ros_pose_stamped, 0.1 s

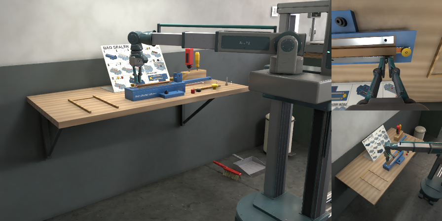R 468 -625 914, 0 0 -100, 100 0 0, 8. Base. Camera 1324 870 1227, -55 -79 -27, -82 57 -1
pose: {position: {x: 0.4677, y: -0.6248, z: 0.9137}, orientation: {x: -0.708, y: -0.706, z: 0.001, w: 0.000}}
gripper: {position: 0.0077}
base: {forward: 0.0000, left: 0.0000, turn_left: 0.000}

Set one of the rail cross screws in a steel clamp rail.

pose: {position: {x: 0.4677, y: -0.6248, z: 0.9087}, orientation: {x: -0.708, y: -0.706, z: 0.001, w: 0.001}}
gripper: {position: 0.0004}
base: {forward: -0.0001, left: 0.0000, turn_left: 0.000}
